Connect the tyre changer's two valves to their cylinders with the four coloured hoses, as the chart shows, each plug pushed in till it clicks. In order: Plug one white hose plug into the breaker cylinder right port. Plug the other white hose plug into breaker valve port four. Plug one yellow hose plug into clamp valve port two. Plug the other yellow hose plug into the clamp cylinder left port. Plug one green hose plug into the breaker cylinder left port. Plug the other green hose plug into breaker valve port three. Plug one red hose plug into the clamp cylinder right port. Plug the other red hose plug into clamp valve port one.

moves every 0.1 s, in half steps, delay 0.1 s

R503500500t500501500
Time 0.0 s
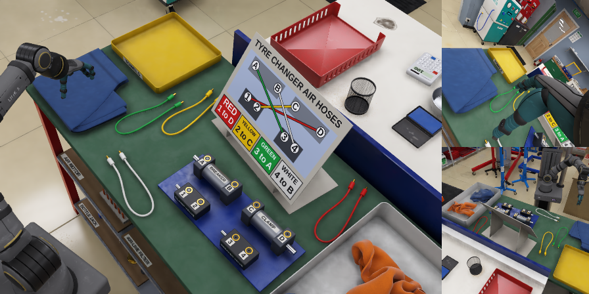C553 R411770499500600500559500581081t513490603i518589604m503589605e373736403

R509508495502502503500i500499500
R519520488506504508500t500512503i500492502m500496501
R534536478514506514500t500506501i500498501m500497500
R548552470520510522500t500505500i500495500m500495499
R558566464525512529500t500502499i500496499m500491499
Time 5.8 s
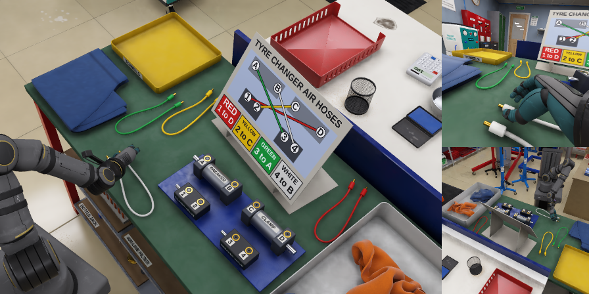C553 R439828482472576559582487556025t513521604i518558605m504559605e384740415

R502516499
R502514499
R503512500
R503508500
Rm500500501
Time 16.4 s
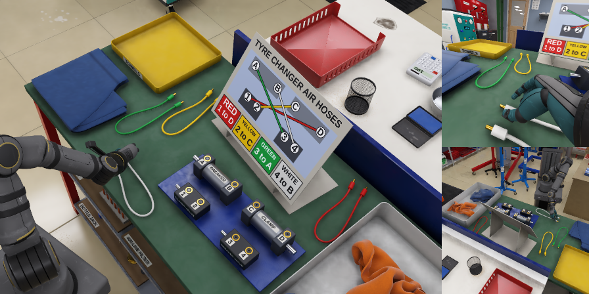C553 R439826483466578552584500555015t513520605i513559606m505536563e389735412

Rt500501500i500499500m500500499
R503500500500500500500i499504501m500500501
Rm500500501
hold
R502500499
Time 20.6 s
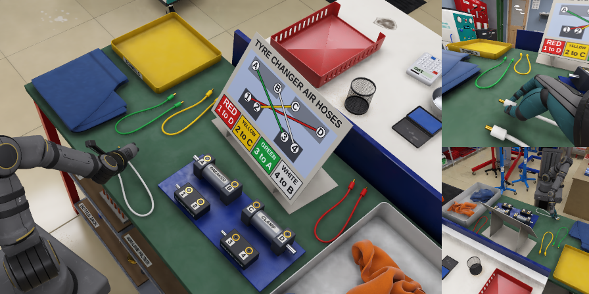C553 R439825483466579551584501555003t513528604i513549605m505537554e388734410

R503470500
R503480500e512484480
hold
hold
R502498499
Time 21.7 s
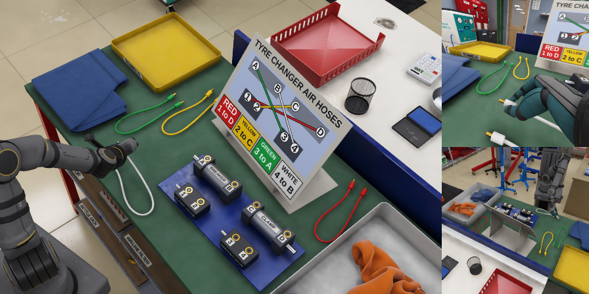C553 R439819482467580550584501555003t513528604i513549605m505538553e391729404

R513468497474500483500e552468449
R517464502478500482500t502515495
R518464504482498481500e501492482
R519464505480498481500e452510507
R522464503474500480500
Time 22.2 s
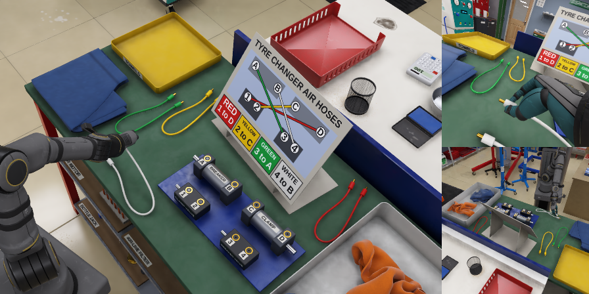C553 R441813482475590537584501555003t513528604i513548605m505538553e398724396

R524464499470502478500
R524464499469502476500t502516495i503486495e413546538
R526466497469500476500t502517494i503485494
R526470497467500475500t502519493i503483493
R529474498466500476500t501514495i501486494
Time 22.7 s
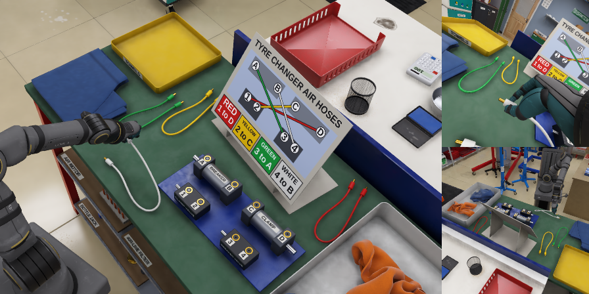C553 R447806481489598518583499556002t514529604i515549605m505538553e381733403

R529476498467500478500
R532478498467500478500
R533480497469500476500
R535482496469500476500
R539482495469500476500
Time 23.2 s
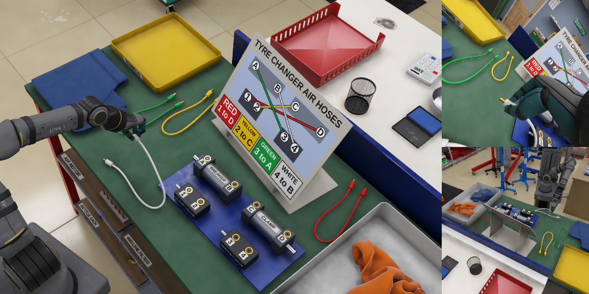C553 R453802480505600496583498556002t514528604i513548605m505538553e375741411

R539482495467500478500
R541482493467500478500
R542484492467498478500
R544486491469498476500
R545488490469498476500
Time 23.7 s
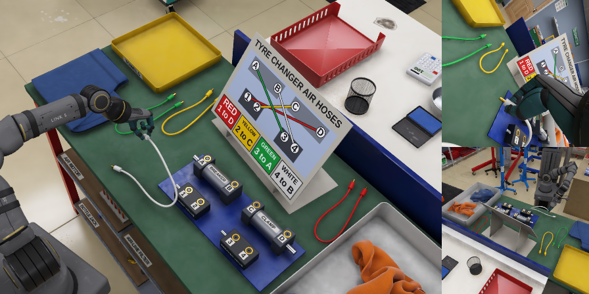C553 R461798478520595475582498557002t514528604i513548605m505538553e376748418

R547488488469500476500
R548488490469500476500
R550488489467500478500
R551490488467500478500
R554490488467500478500
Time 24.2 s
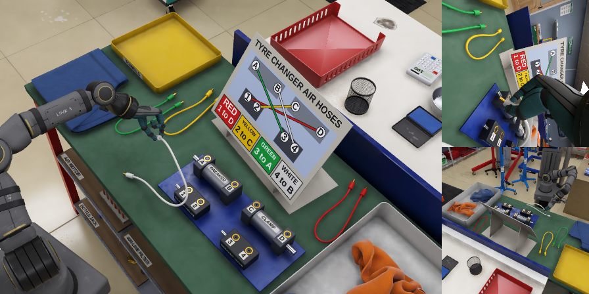C553 R470796476534583455582498558002t514528604i513548605m505538553e379755425

R557492488469498476500
R558494490470498478500
R560498488470498478500
R561502487467500478500
R556502487471500480500
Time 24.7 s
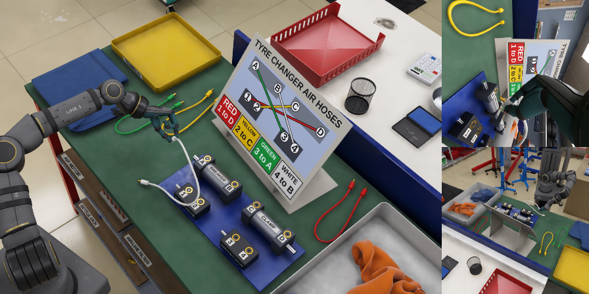C553 R480794473544568441581498559002t514528604i513548605m505538553e382761429

R548502487476500483500
R534500491483498488500
hold
hold
hold
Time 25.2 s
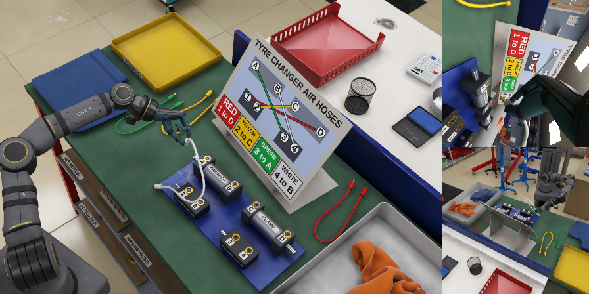C553 R488794471551553432581498559002t514528604i513548605m505538553e386767433

hold
hold
hold
hold
hold
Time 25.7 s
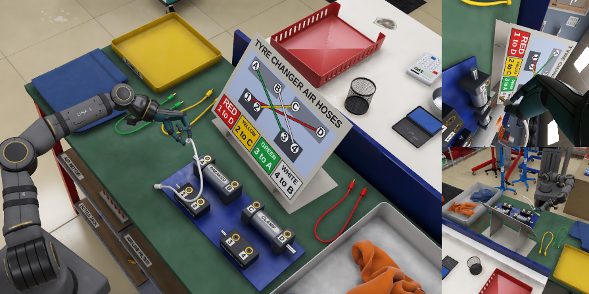C553 R489794471551552432580498559002t514528604i513548605m505538553e387767433

hold
hold
hold
hold
hold
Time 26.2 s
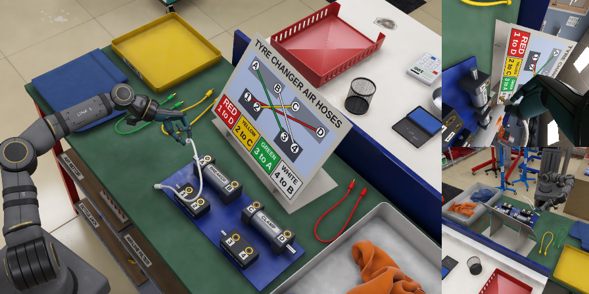C553 R489794471551552432580498559002t514528604i513548605m505538553e387767433

hold
hold
hold
hold
hold
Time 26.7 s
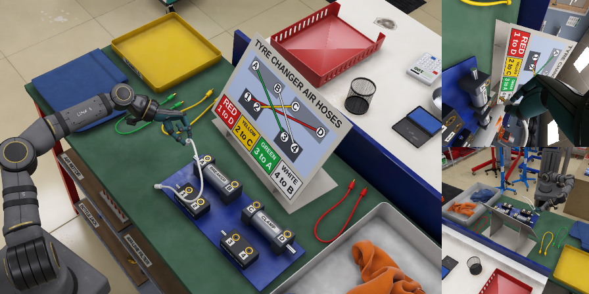C553 R489794471551552432580498559002t514528604i513548605m505538553e387767433

hold
hold
hold
R511500494t502516494i503485494
R521500488499500498500t502517494
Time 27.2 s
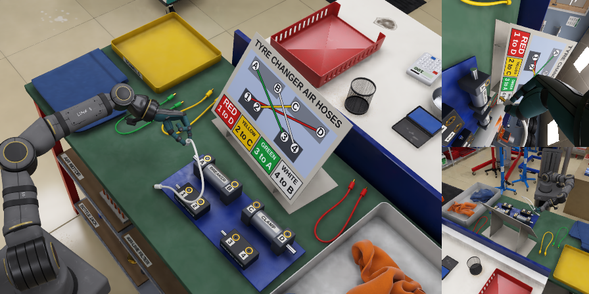C553 R489794471551552432580498559002t514528604i513548605m505538553e387767433

R537502479496498498500t501518493i502484493
R547502473495496497500
R554506468492496496500
R560508466491494495500
R560512466491494495500
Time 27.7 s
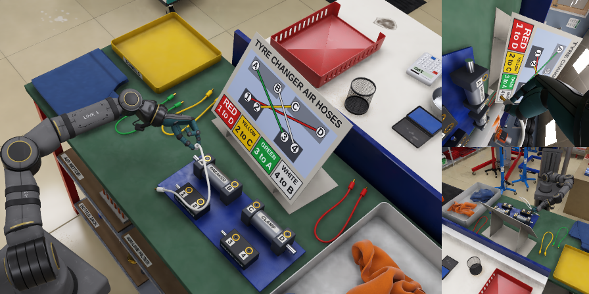C553 R496794467553549431580499561002t515529604i513548605m505538553e389767433

R558512464491494495500
R558514464492496493500
R558514467492494493500
R558518464491494495500e528502506
R556520464491494495500
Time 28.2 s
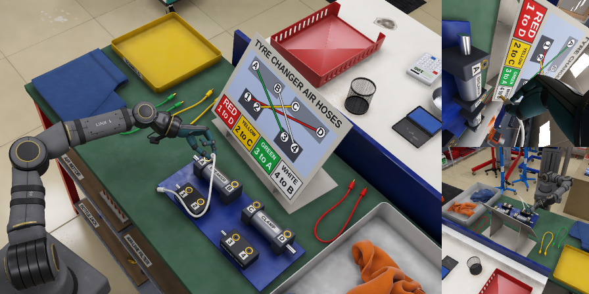C553 R508797460558542430577499564001t515529604i513548605m505538553e394769435

R554524462492496496500e529500505
R553528463495496497500
R553532463
R548534467499498498500
R542532472t500511496i502488495
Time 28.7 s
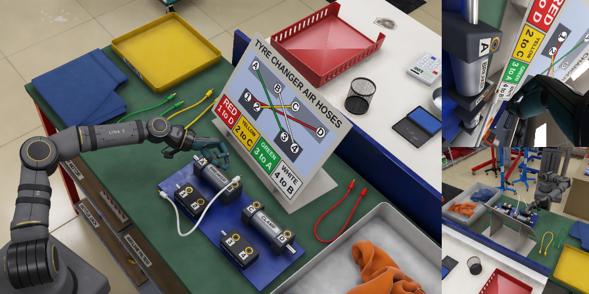C553 R518802453560538430576500565000t515535602i514543603m505538553e400771436

R533526477t500512495
R494494505t498498502i498502502m500499510
Rt498499502i496501502
Rt499500502i497499501
Rt500503501
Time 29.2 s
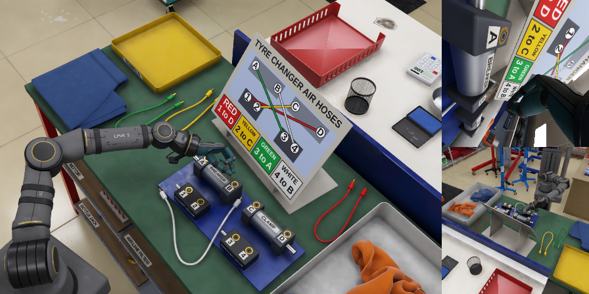C553 R519803452561538430575500566000t513533605i514545606m505536562e400771436

Rt501508497i502490496m499500500
R497496500501500502500t501511496i502488496m500500499
R491490502507502505500t501505497i501495498
R481484505513502510500t500500499i500501499m501500500
R468474508522504515500t500492500i499510500m500500501
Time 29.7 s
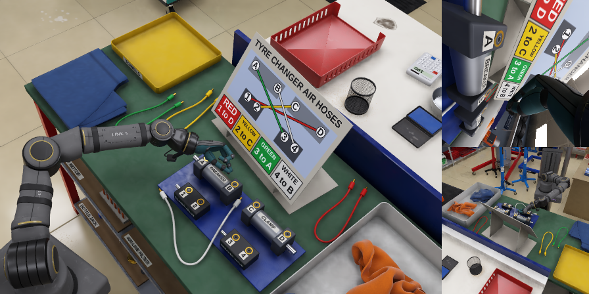C553 R518802453560540431576500565000t513534604i514543605m505537562e400770436

R456466509529506520500t500497500i499505500
R450462511534506524500t500493500i499509500
R447464511537506524500t500496500i499504500
R449472507538506526500t500491500i499509500
R450478504538506526500t500496500i500504500
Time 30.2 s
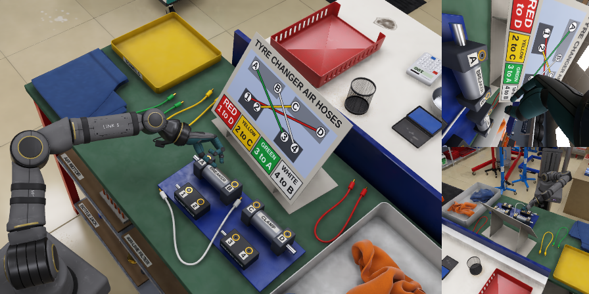C553 R509797455551561439578497563005t513527604i513552605m505537563e397758432

R450486498537508527500t500492500i500508500
R451490496537508527500t500497500i500503500
R452494494537508527500t500492500i500508500
R454498493538506526500t500497500i500503500
R453500492537506524500t500492500i500507500
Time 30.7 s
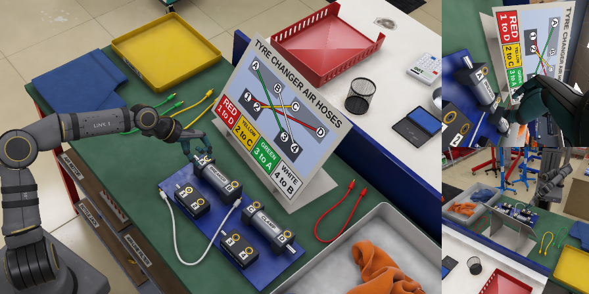C553 R499795456536582455581496558019t513518604i513562605m505537563e394745423

R453504492537506524500t500497500i500503500
R452506487535506526500t500492500i500507500
R453508486537506527500t500497500i500503500
R452510482537506527500t500492500i500507500
R452512482537506527500t500497500i500502500
